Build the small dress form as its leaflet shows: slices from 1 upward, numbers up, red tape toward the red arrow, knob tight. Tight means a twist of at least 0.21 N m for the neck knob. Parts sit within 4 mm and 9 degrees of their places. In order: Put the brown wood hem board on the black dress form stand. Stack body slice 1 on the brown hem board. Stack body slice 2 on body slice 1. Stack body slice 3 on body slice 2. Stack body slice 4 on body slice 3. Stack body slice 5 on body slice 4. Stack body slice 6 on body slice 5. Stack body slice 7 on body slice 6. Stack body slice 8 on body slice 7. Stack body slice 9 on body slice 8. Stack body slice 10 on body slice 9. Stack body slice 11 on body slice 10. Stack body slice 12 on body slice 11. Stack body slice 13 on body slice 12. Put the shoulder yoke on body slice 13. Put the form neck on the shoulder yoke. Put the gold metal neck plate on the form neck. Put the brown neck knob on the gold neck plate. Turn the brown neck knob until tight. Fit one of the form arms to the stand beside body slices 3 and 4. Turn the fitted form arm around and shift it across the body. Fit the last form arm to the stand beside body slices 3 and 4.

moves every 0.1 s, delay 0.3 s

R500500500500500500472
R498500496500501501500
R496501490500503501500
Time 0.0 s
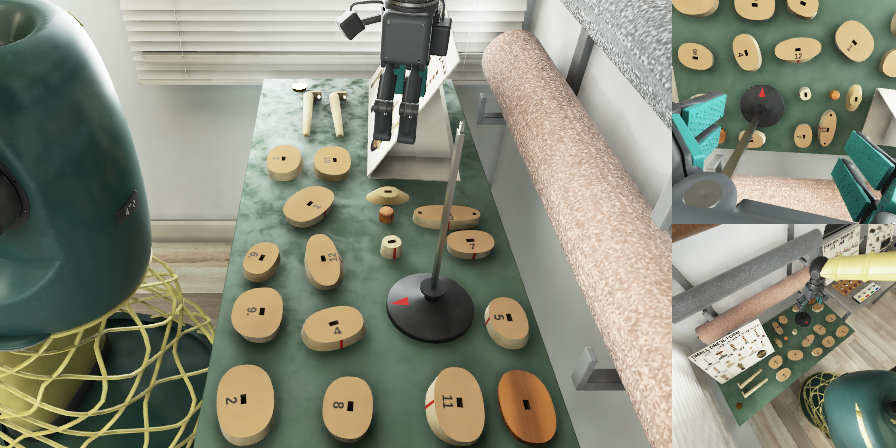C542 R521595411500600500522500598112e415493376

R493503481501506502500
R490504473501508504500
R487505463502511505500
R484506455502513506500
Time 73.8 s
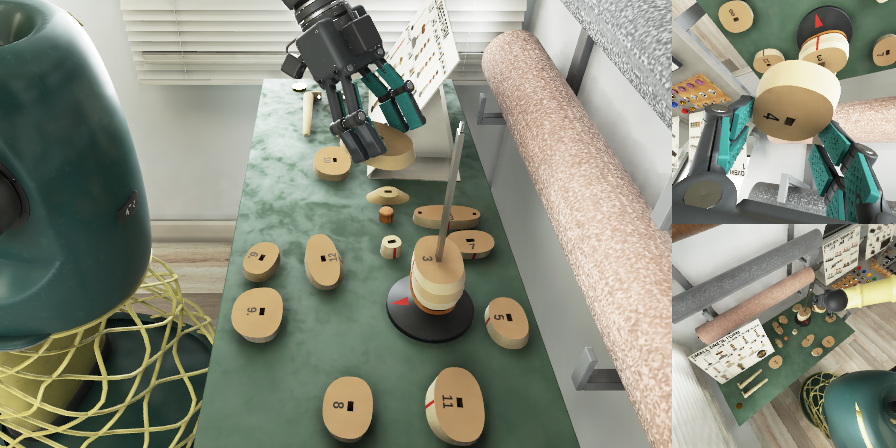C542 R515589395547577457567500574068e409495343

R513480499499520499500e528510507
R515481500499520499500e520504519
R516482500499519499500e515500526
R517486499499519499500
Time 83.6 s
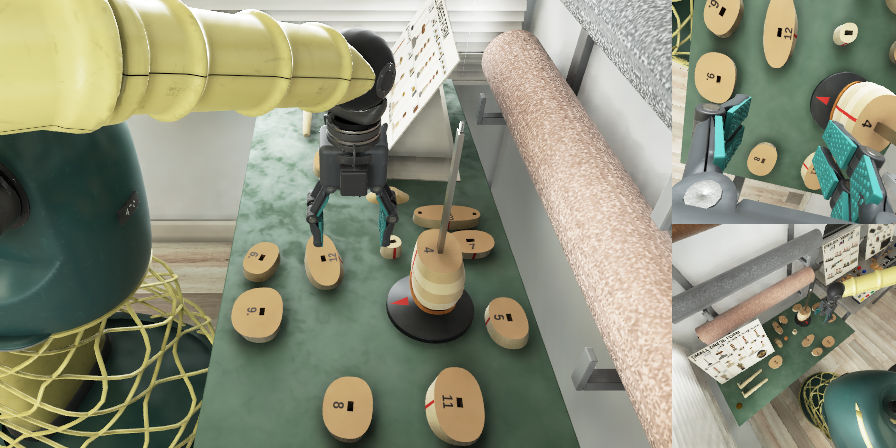C542 R505626388501600505600499501077e431529299

R525508467518500501500
R534509473518500501500
R543510481517500500500e513535488
R550511488515501500500e524528498
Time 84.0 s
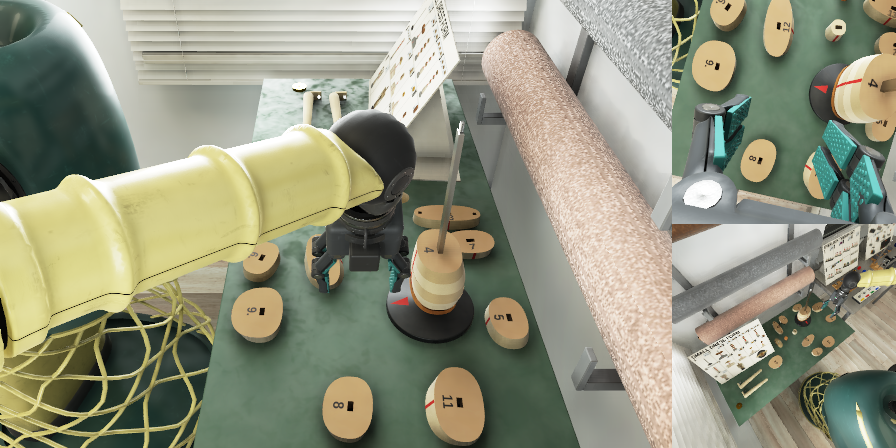C542 R508628370500594533600499501077e419550274

R553511497513501500500
R553512503511500499500
R552512508510500499500
R551513514509501500500
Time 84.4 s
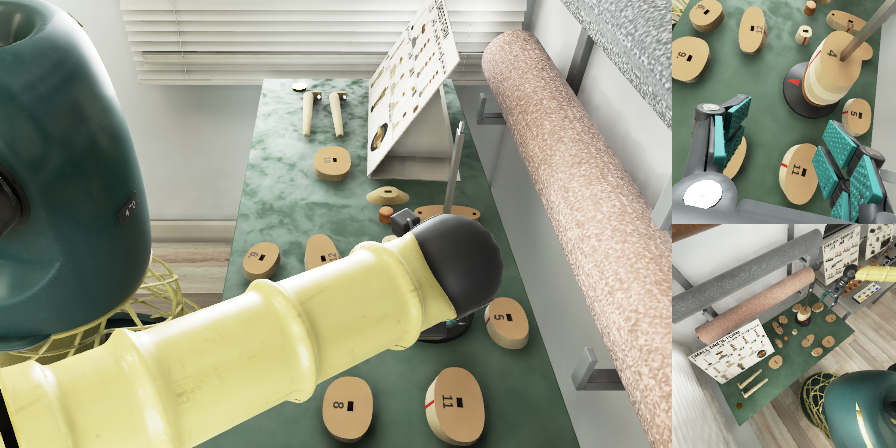C542 R526632360499583555600500501077e424566267

R547514524508501500500e542533516
R542516532506501499500e540542515
R533518538e536532519
R525521543502501499500e532517523
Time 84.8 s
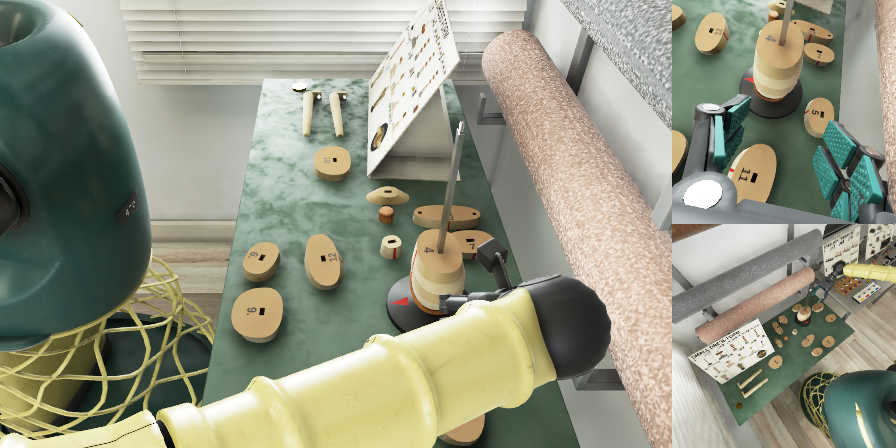C542 R548638362499574568600501501077e441577273

R519526544e529512524
R515533538e525514521
R508537524
R502534512
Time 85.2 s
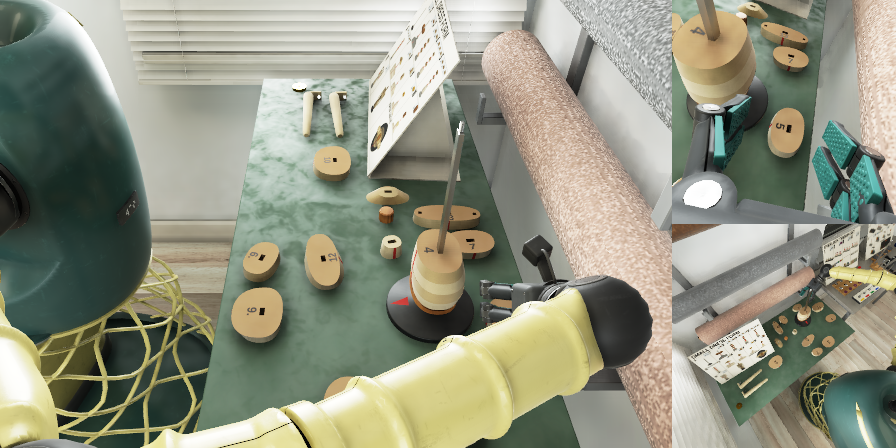C542 R563646377499569572600500500077e457590281

R499527506
R499519504
R500512503
R500506502
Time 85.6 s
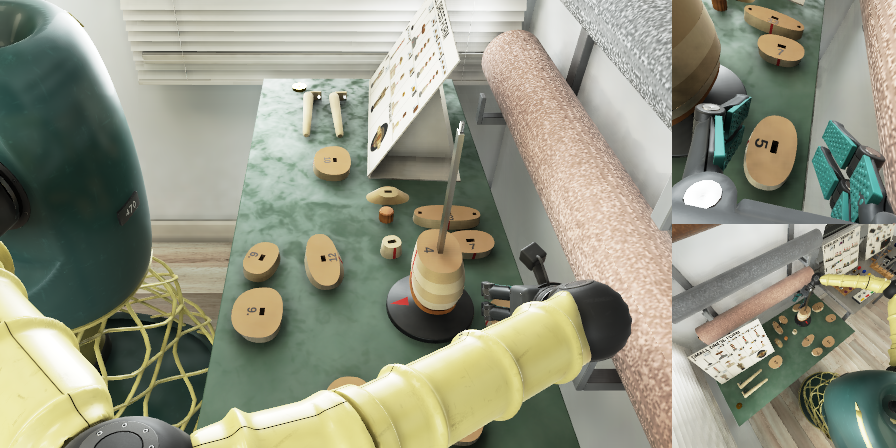C542 R568660387500569572600500500077e465597287

hold
hold
hold
hold
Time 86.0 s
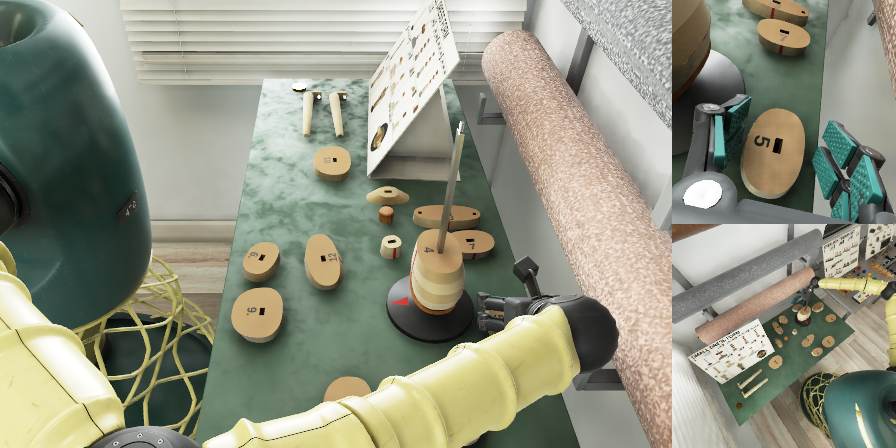C542 R568666388500569572600500500077e466600287

R500500501499500500473
hold
R500500500500500500500
hold
hold
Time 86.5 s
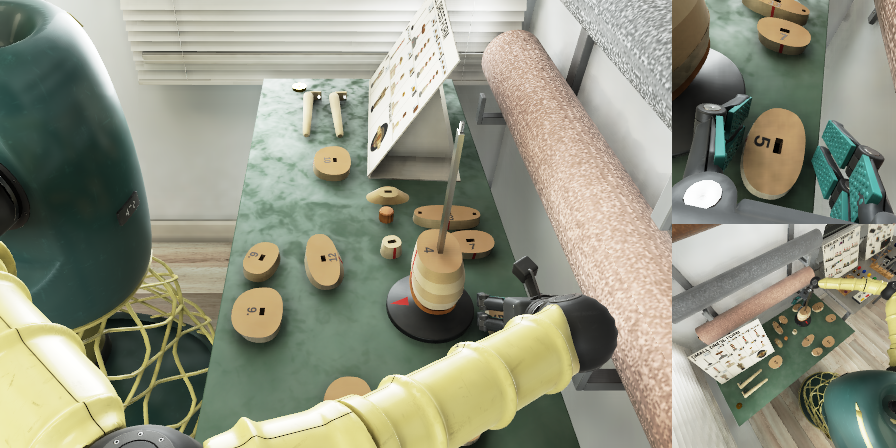C542 R568666389500570572600500500069e466600287

hold
R499493501
R499485501
R499475501
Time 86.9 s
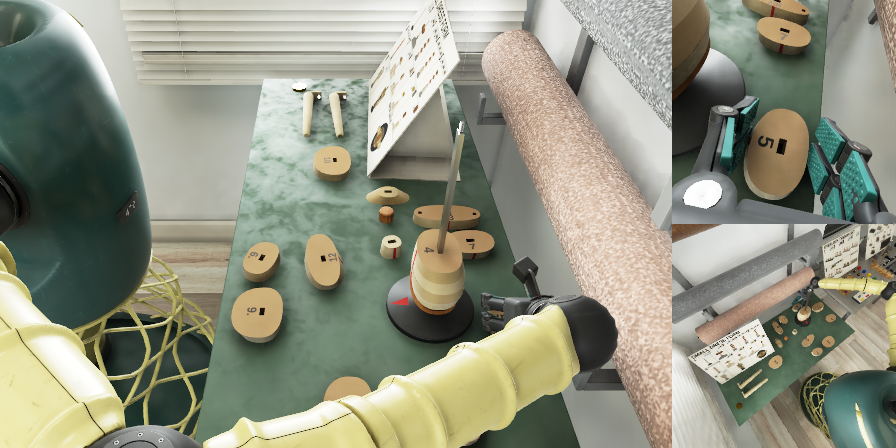C542 R568666388500569572600500500062e466600287

R500467501
R500458500e496478501
R499451499e494482498
R497449499e494489496
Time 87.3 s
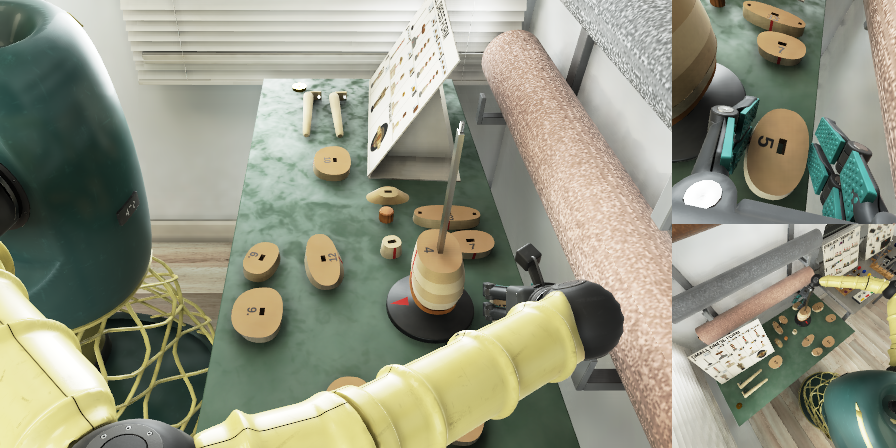C542 R567659389500569572600500500062e465597287

R496450498
R496450497
R496449498
R496450498
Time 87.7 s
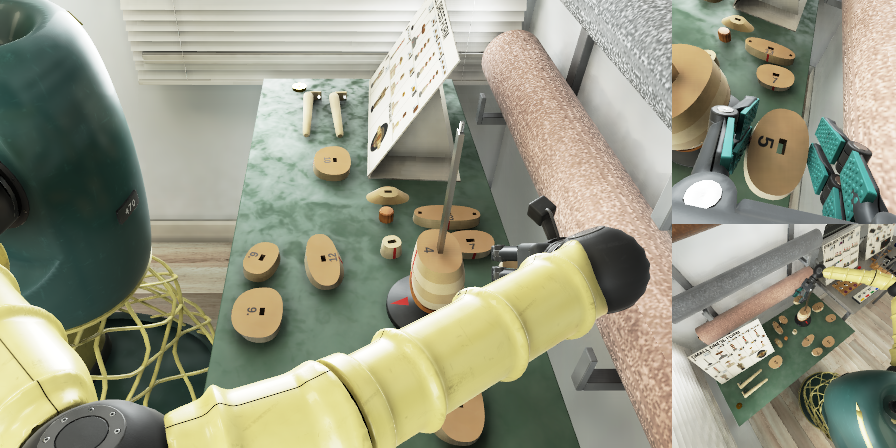C542 R567638388501570572600500500062e463590286

R496450497
R495450496
R493449496
R492450498e492477504
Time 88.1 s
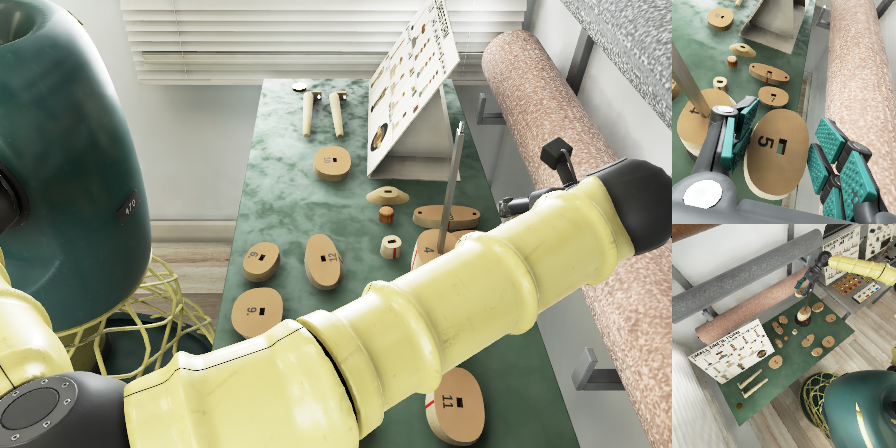C542 R565617387501569572600499500062e460581286

R490451500500499500500e495484503
R487452502e496492501
R483454503e494490499
R475461509e489486497
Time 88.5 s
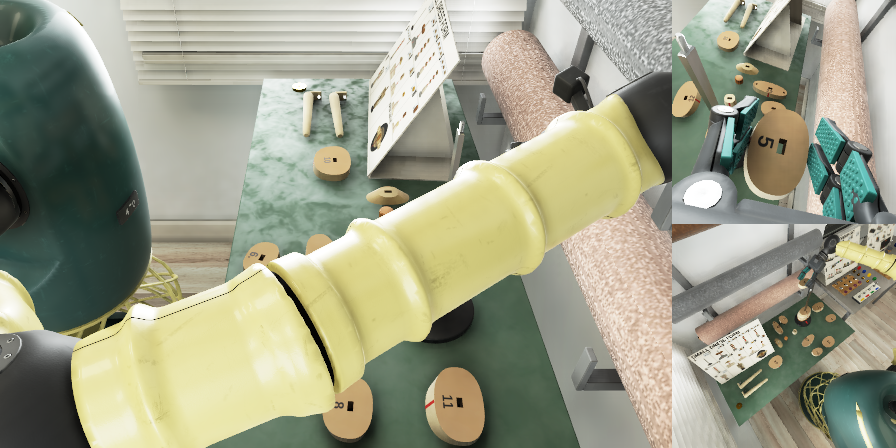C542 R562595385500569572600499500062e457572287

R467470516500499500500
R461486522500498500500
R461499523
R471508517
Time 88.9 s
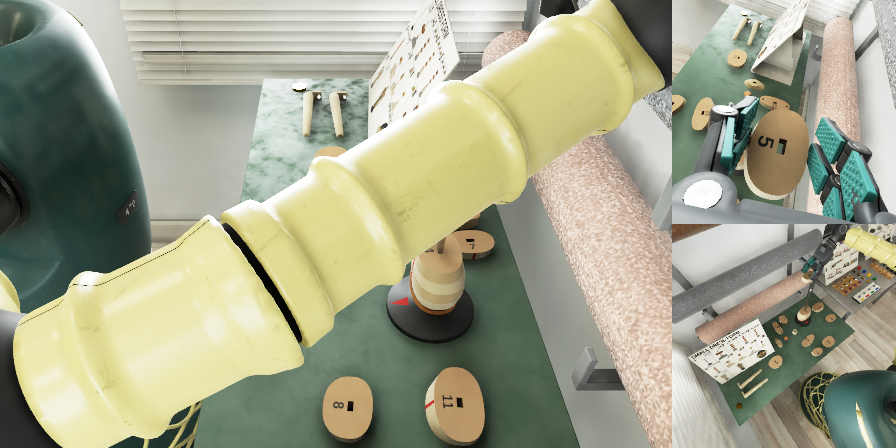C542 R553577388500570572600499500062e454567287

R482511510
R493511504
R498508501
R500504501500499500500
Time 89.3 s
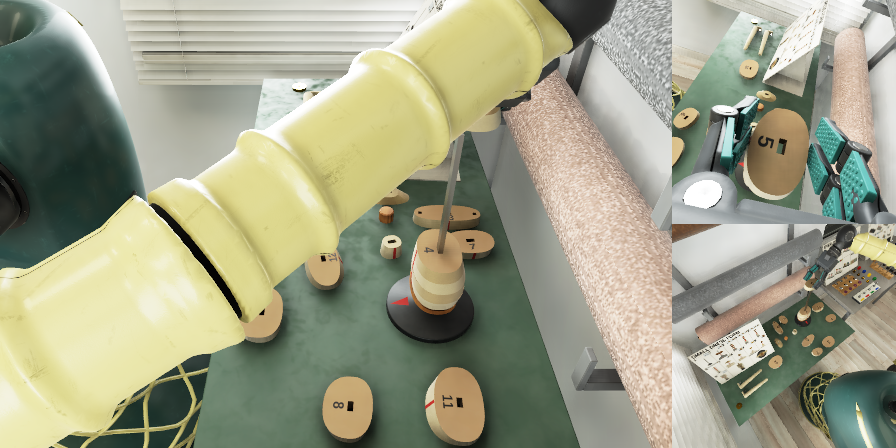C542 R539577396500570572600499502062e447564283

hold
hold
hold
hold
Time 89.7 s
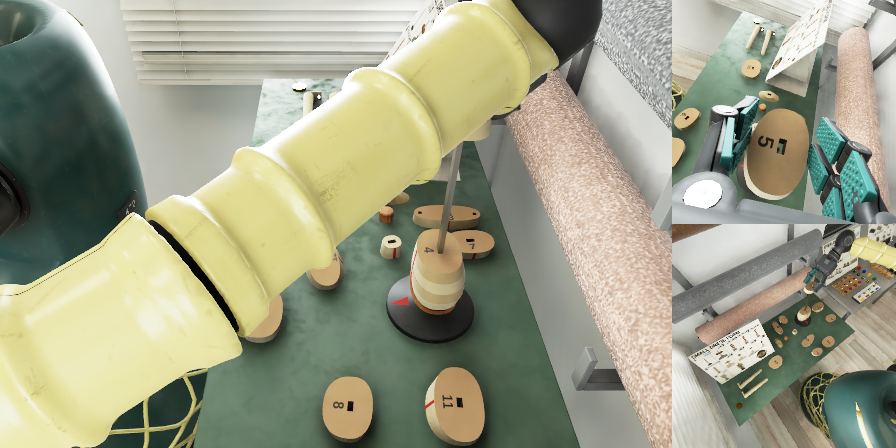C542 R538579397499569572600499503062e447566281

R499500501
R499501502
R499502501
hold
R500502500
R500503500
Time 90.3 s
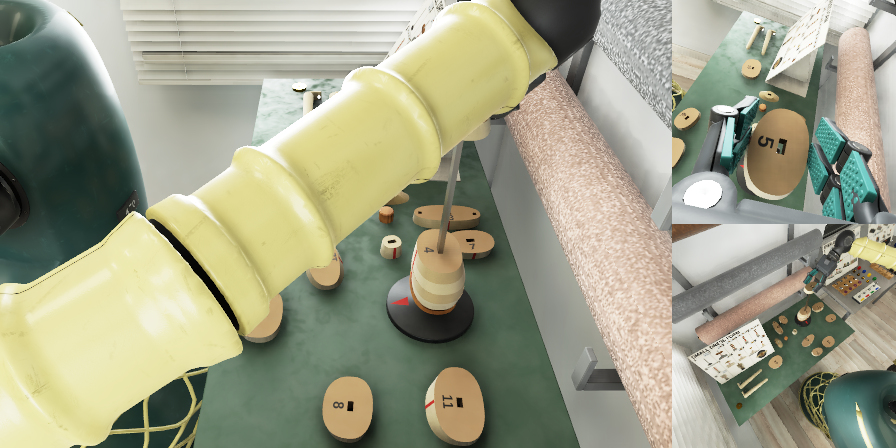C542 R537580397499569572600499503062e447566282

R500504500
R500504500
R500504501
R500504501
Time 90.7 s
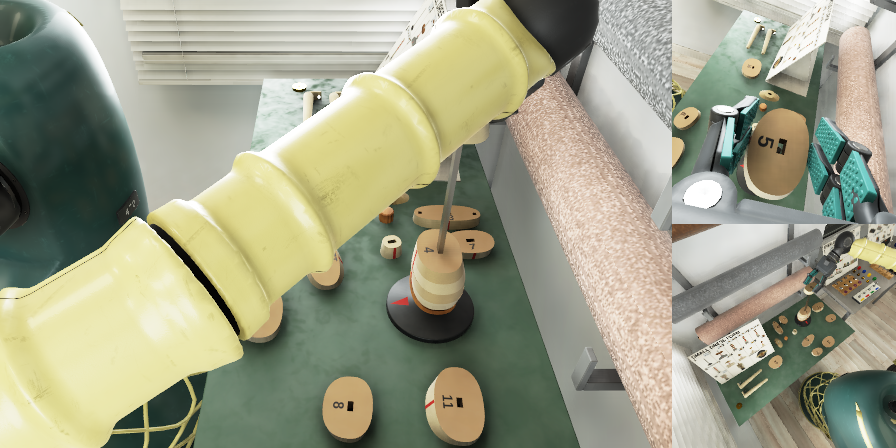C542 R537581397499569572600499503062e447566281

R500503500
R500502500
R500502500
R500503501
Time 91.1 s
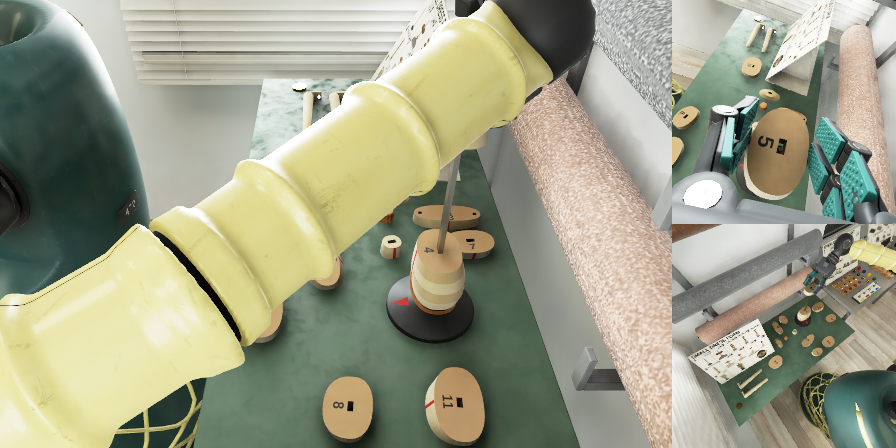C542 R537583397499569572600499503062e447567281

R500503500
R500503500
R500504500
R500504501
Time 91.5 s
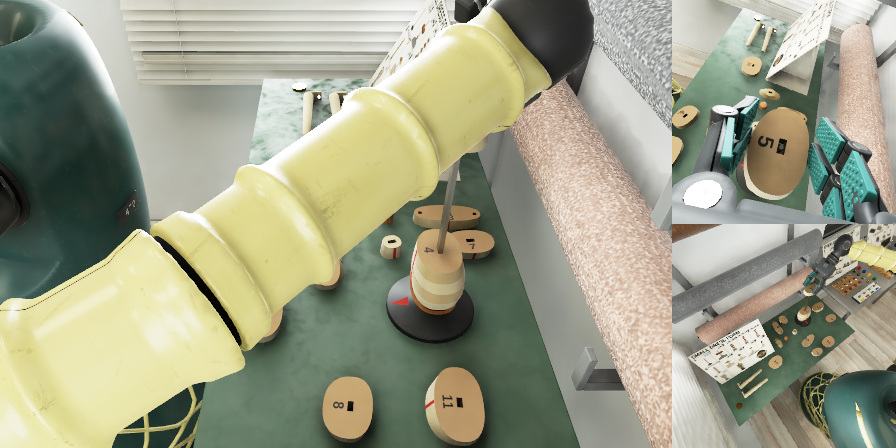C542 R537584397499569572600499503062e447568281

R500504500
R499505500
R499506501
R500504501
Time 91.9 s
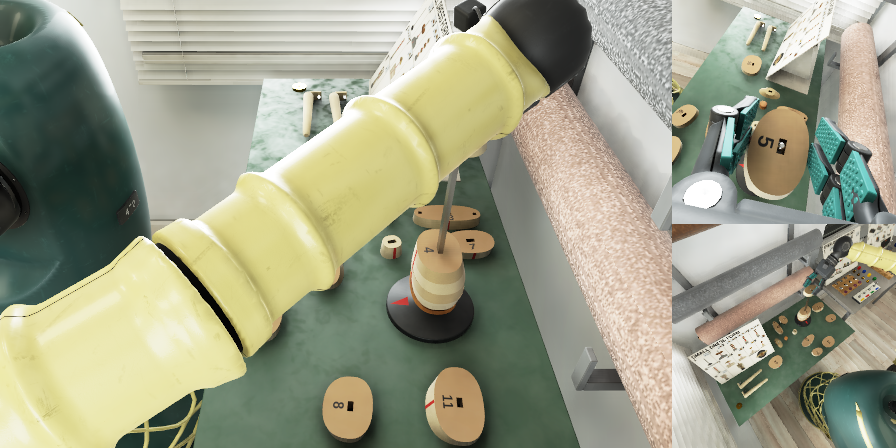C542 R537586397499569572600499503062e447568280

hold
hold
hold
R500500500
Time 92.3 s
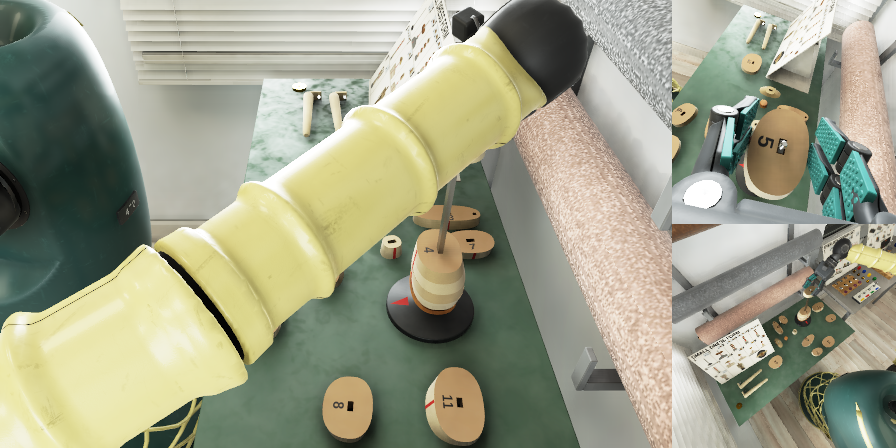C542 R537588397499569572600499503062e447569280

R500502500
R500504500
R500508501
R499513501
R499519500
R499525500
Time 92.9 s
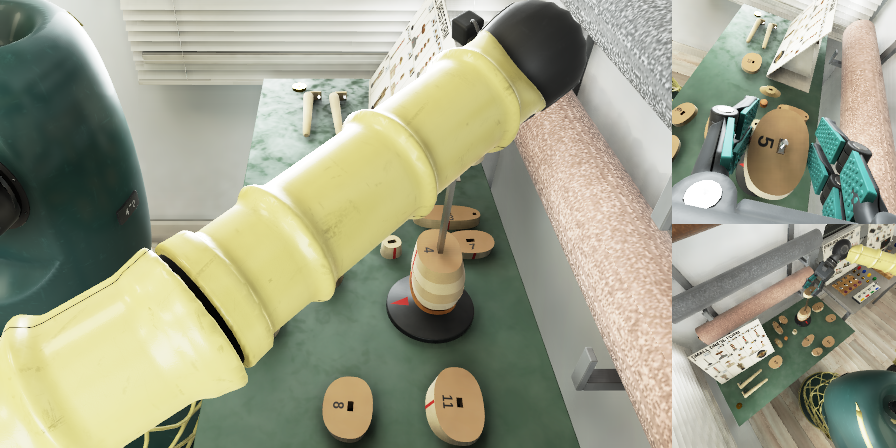C542 R537589397499569572600499503062e447570280

R500530501
R500531501e501510496
R500530500e500509496
R500529500
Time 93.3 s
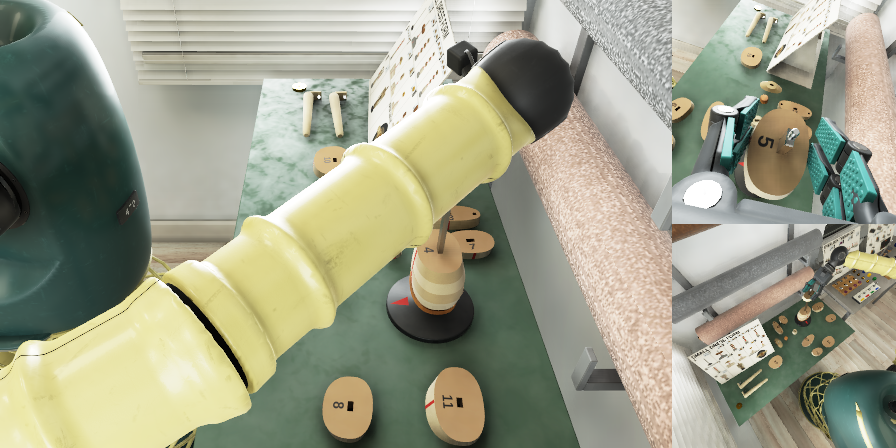C542 R537598397499569572600499503062e447573278

R500530500
R500530500
R499530500
R499529500
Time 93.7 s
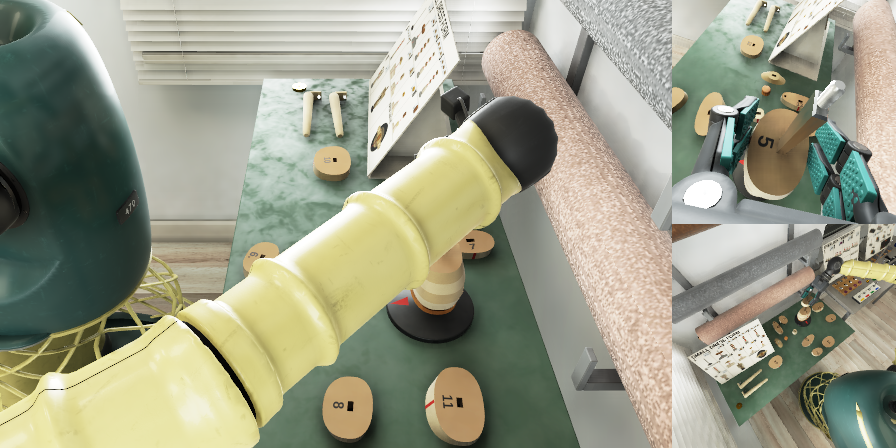C542 R537611397499569572600499503062e448578277

R499528500
R500524501
R500520501
R499514501
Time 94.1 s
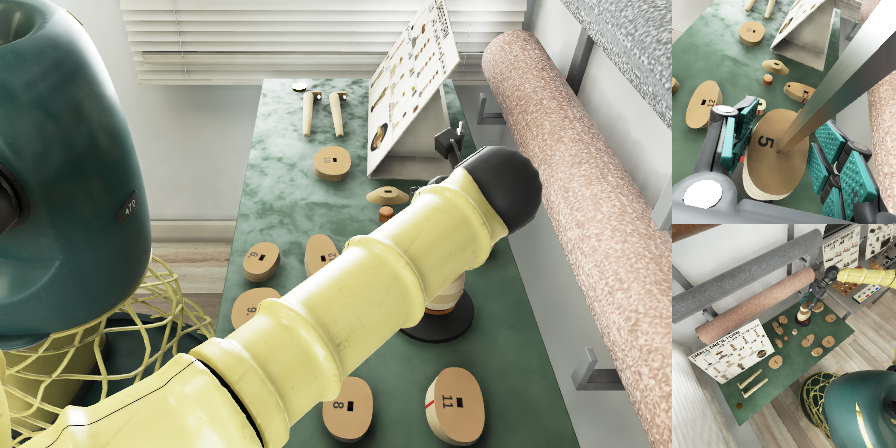C542 R537624397499569572600499503062e448584275

R499509500
R500506501
R500505501
hold
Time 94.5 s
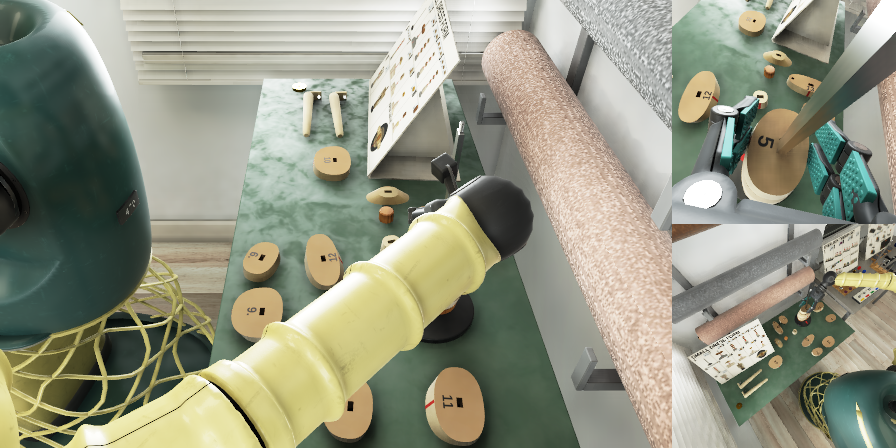C542 R537632397499569572600499503062e449587274

hold
R500500501
hold
hold
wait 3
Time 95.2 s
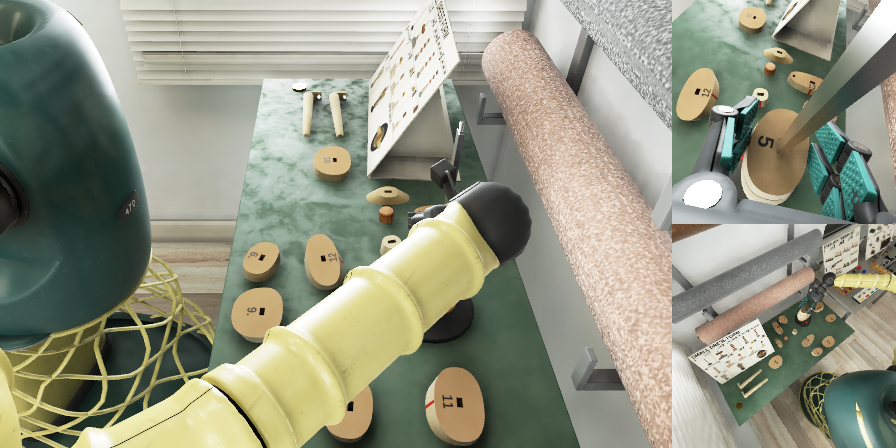C542 R537634397499570572600499503062e449588274

hold
R499499501
hold
hold
R500500502500500500514
R500500502500500500510
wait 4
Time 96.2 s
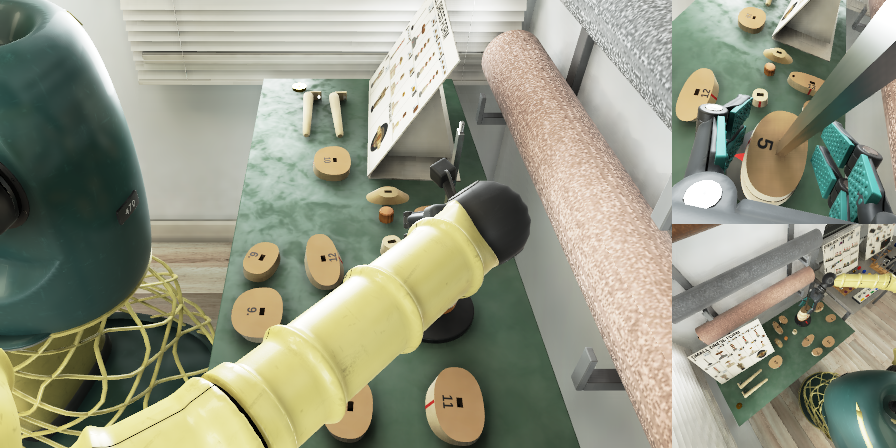C542 R537634397499570572600499503073e449588275

R500497493
R500495485
R500492475
R500490467
R496487460497501500500
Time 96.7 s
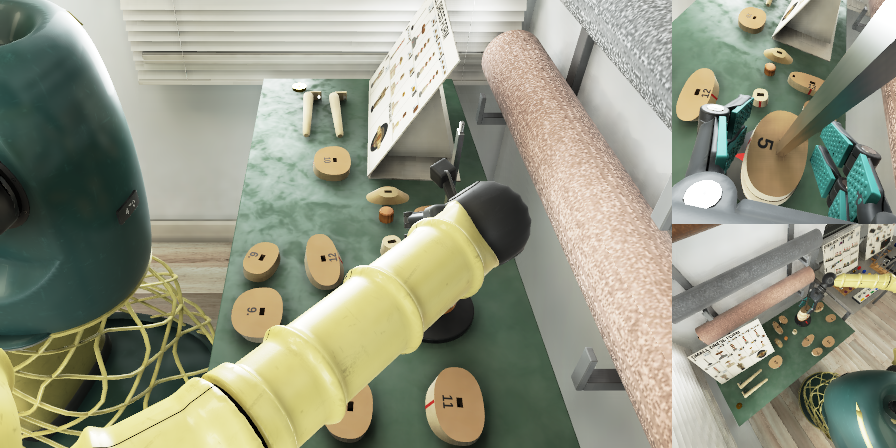C542 R537633396499570572600499503072e449588274

R488487459493502500500
R476490472488503500500
R467495488484504501500
R463497499481504501500
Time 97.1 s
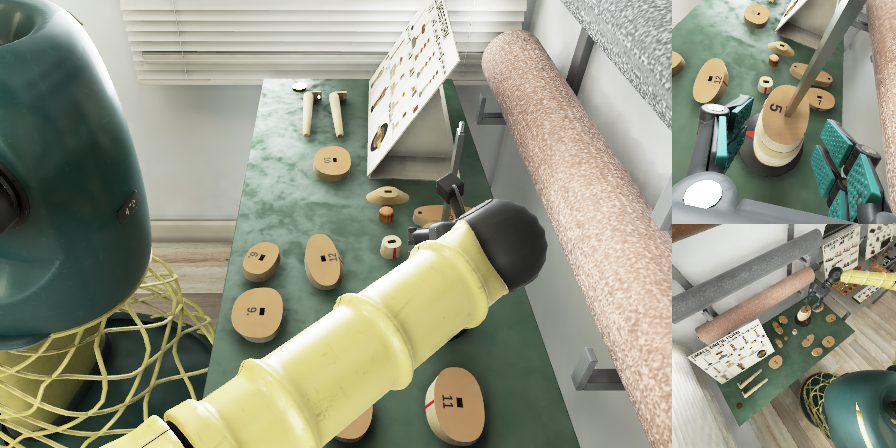C542 R537629382499570571600499502072e441588269

R462498504481504501500e486463506
R463500508481504501500
R464501510481504502500
R467503513481504502500
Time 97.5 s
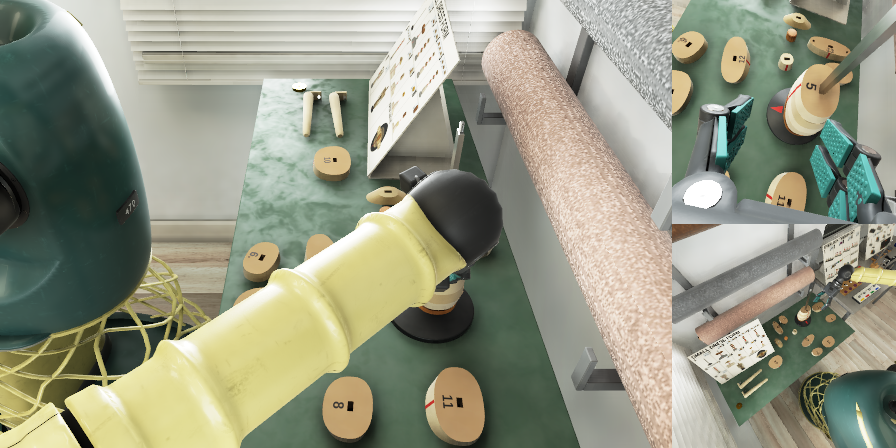C542 R524626375503584555600499496072e431578266

R469504515481504502500
R471506517480504503500
R474507519481504503500
R476508521481503503500
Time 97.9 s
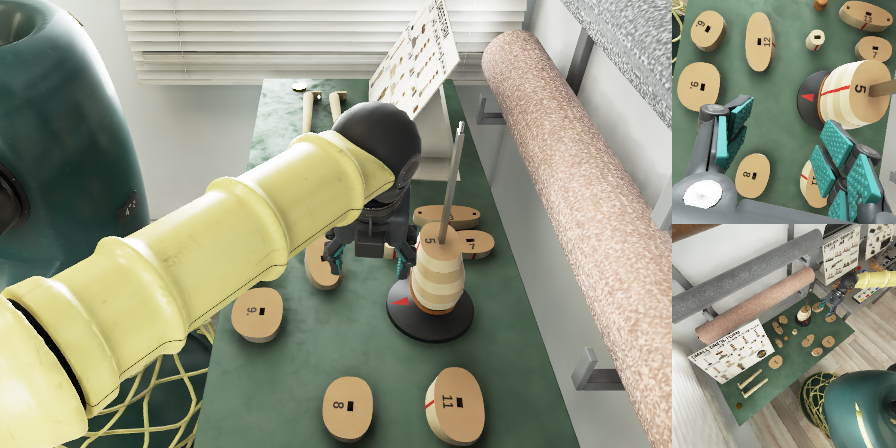C542 R509627379504595531599499490072e428563271

R478509523481503503500
R479511526482503504500
R481512528482503504500
R482513528482503504500
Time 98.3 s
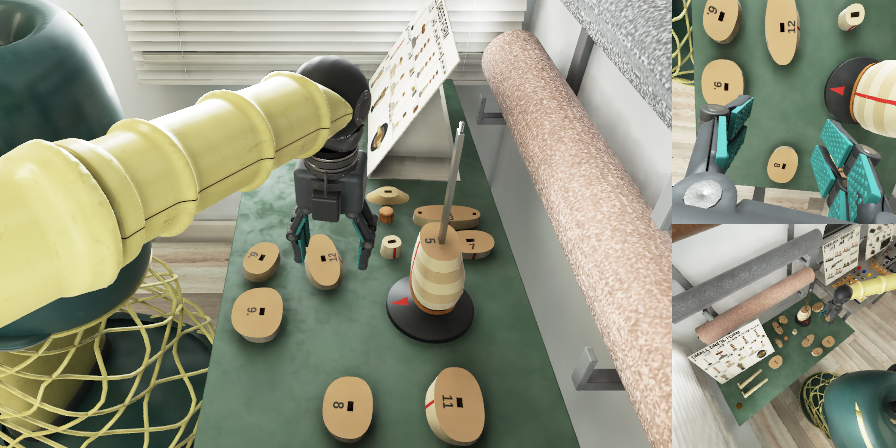C542 R498630386501600503599499484072e435547285

R481514528482503504500
R480515528482503504500
R479516527482504504500
R477519527482504504500
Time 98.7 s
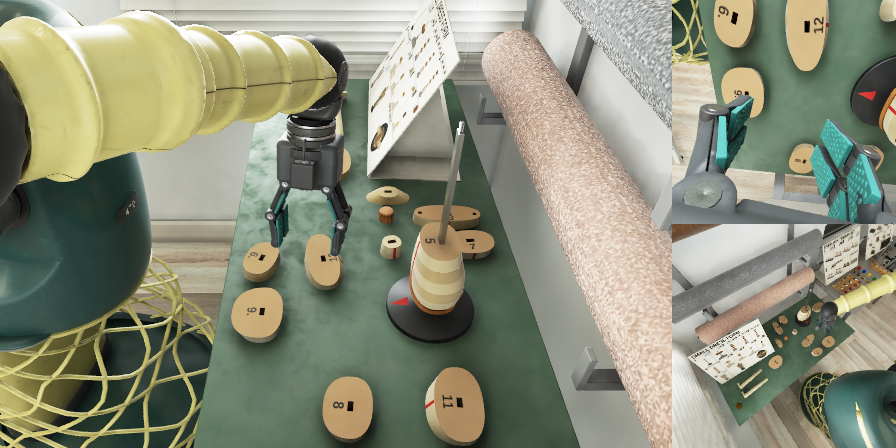C542 R489635398495597476598500480072e448534309

R474522526483503505500
R471529522484503505500
R471534518486503504500
R479536512491502503500
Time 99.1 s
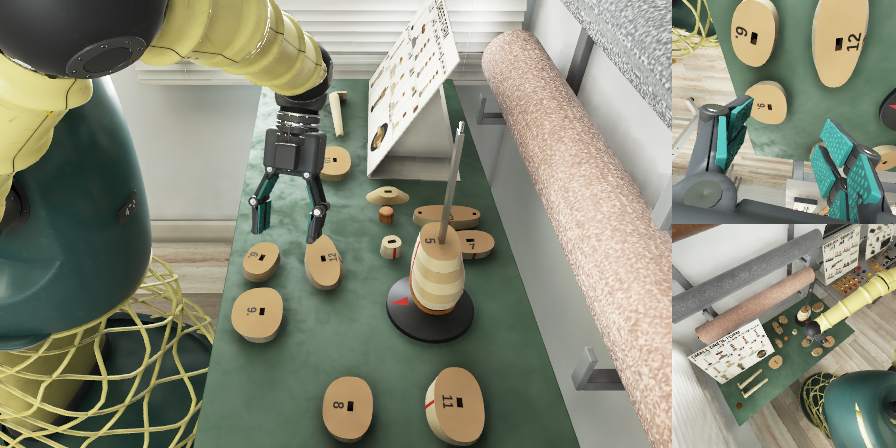C542 R480642409488586451597499474072e461527340

R488534506496501502500
R495527501
R498518500
R499511501
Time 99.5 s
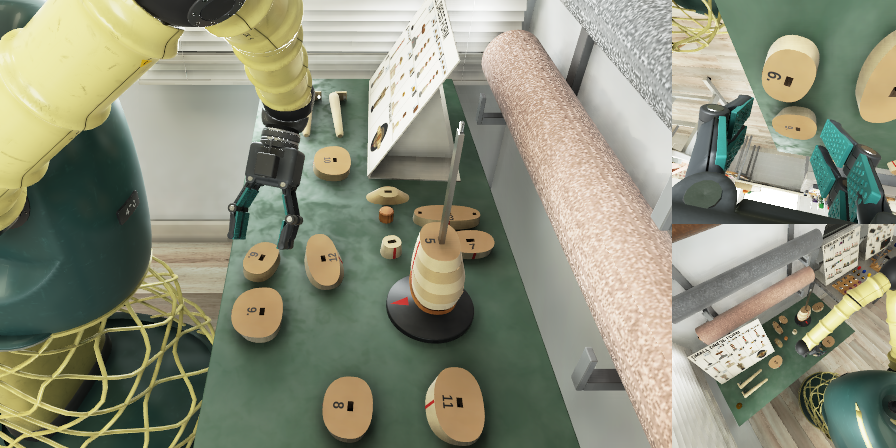C542 R469656417481574435596499471072e471532367

R499507500
R500503500
hold
hold
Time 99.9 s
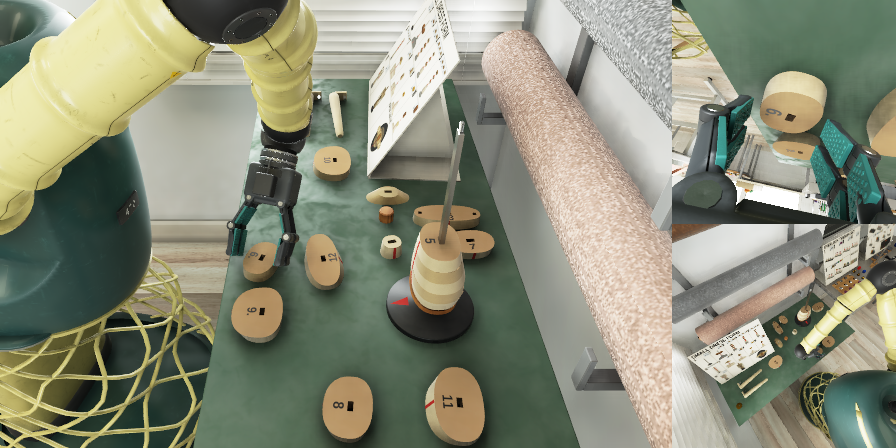C542 R467665418480573434596500471072e476537371

hold
hold
R500500499
hold
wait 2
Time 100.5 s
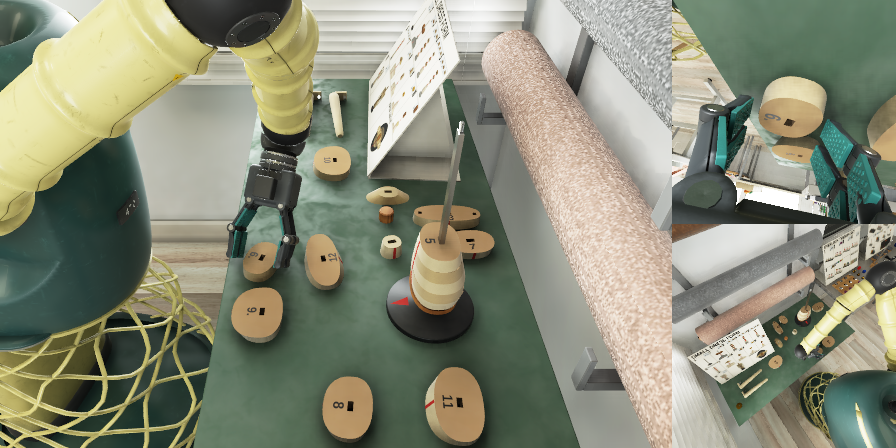C542 R467666418480573435596500471072e476538371

R500500500500501500468
hold
R500500500500500500500
hold
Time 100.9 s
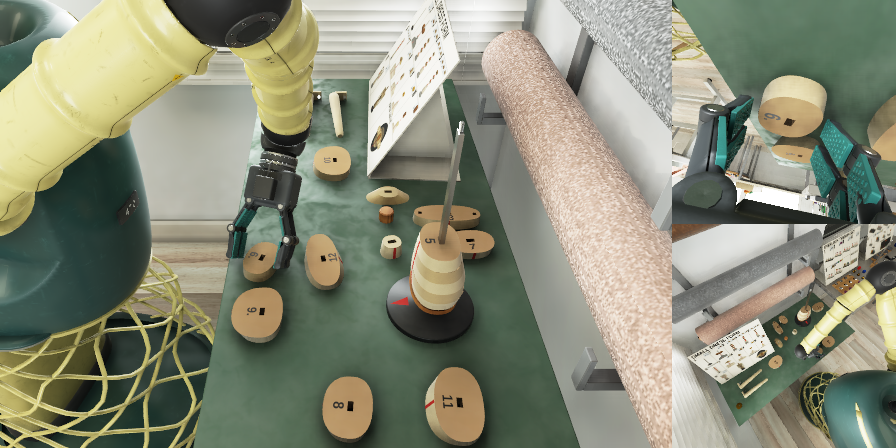C542 R467666418480573435596500471072e476538371

hold
hold
R501493500
R502485499
R503474499
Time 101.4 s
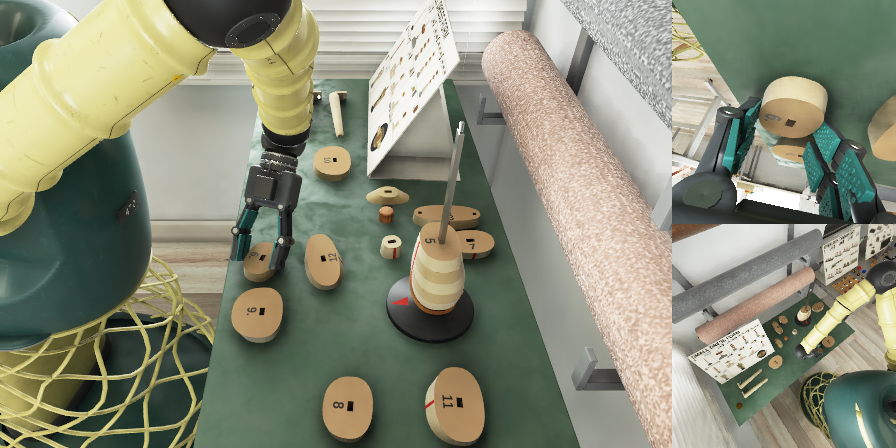C542 R468666418480573435595500470056e476538371

R506466499
R512458498500499500500
R517454496499498500500
R521452494499497500500
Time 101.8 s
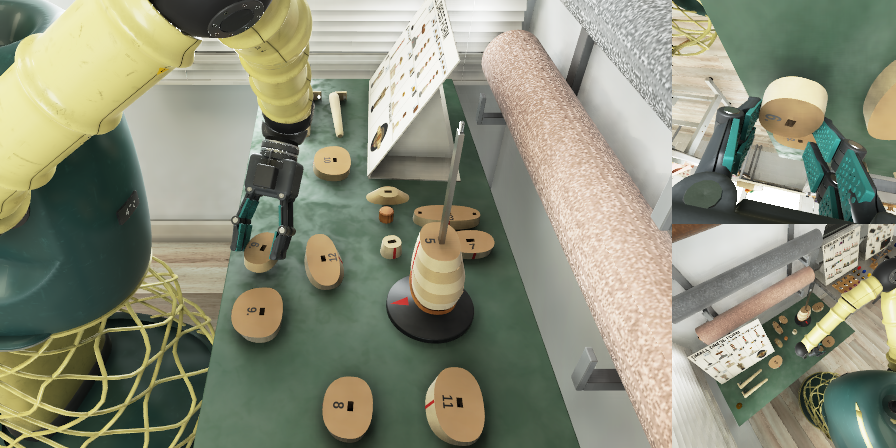C542 R469658417480573435595500470056e473534368

R523452494499496500500
R525453494499496500500
R525454494499496500500
R527454493499496500500e478482493
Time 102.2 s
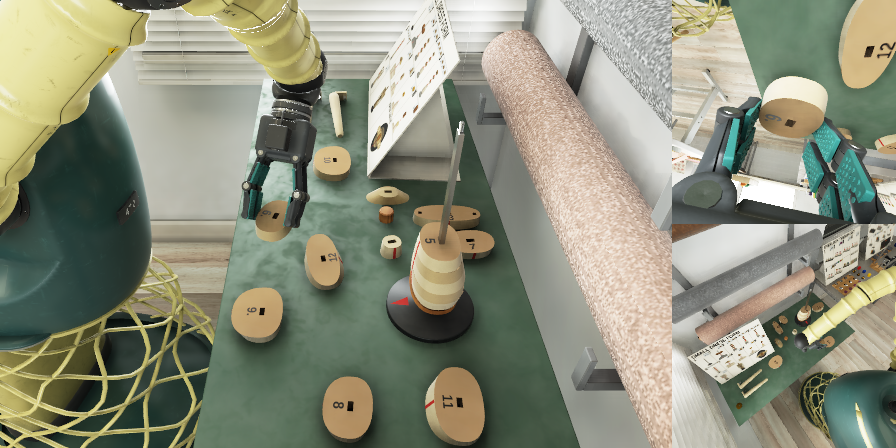C542 R476638415482574435596500473056e465526360

R528453493499496500500e473476500
R527453493499496500500e474478502
R528454493499495500500e471477508
R529455493500495499500e476481507
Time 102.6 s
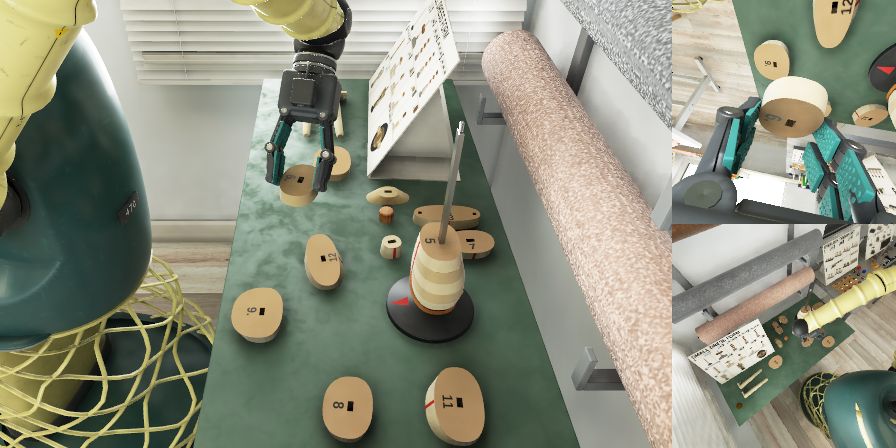C542 R487618412486574434598500479056e456519354

R529455494499496499500e485489501
R531458492499495500500e486490505
R534461489499495500500e484488511
R535462490499495499500e491493508
